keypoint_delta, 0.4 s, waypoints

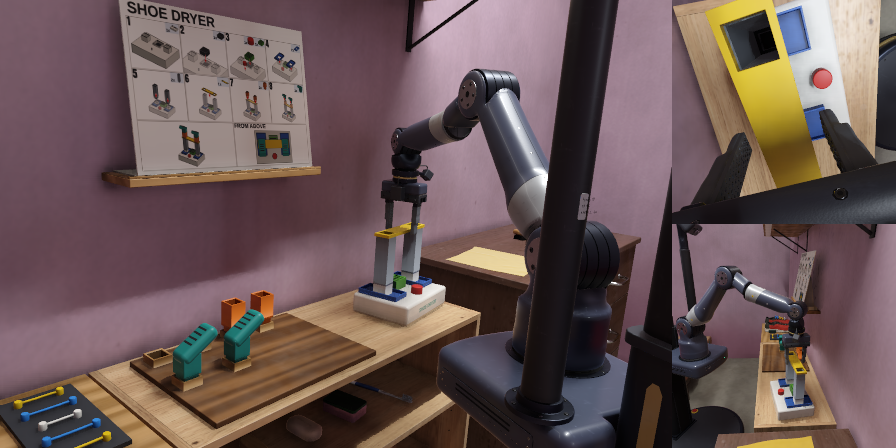R 186 287 1385, 0 100 0, 82 0 -57, 63. Base. Camera 1227, 1 20 98, 100 -5 0

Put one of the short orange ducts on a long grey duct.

R497487498501501500501501500 B500499500
